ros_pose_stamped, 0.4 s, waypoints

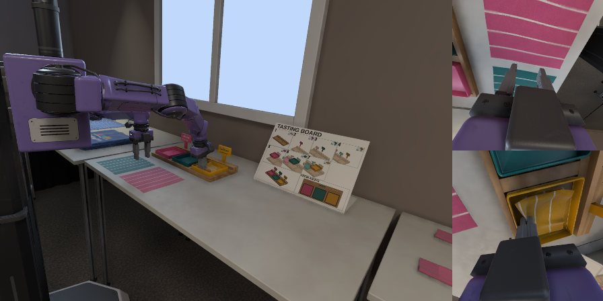R 603 45 36, 20 7 -98, 93 30 22, 2. L 347 172 84, 0 0 -100, -96 -29 0, 44. Base. Camera 87 -960 473, 51 81 -29, 85 -51 8
right_pose: {position: {x: 0.6028, y: 0.0448, z: 0.0359}, orientation: {x: 0.587, y: 0.802, z: 0.088, w: 0.063}}
right_gripper: {position: 0.0024}
left_pose: {position: {x: 0.3473, y: 0.1723, z: 0.0837}, orientation: {x: -0.803, y: 0.596, z: -0.001, w: 0.000}}
left_gripper: {position: 0.0442}
base: {forward: 0.0000, left: 0.0000, turn_left: 0.000}

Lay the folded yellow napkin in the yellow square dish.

right_pose: {position: {x: 0.6005, y: 0.0442, z: 0.0337}, orientation: {x: 0.588, y: 0.804, z: 0.072, w: 0.050}}
right_gripper: {position: 0.0000}
left_pose: {position: {x: 0.3475, y: 0.1723, z: 0.0837}, orientation: {x: -0.803, y: 0.596, z: -0.001, w: 0.000}}
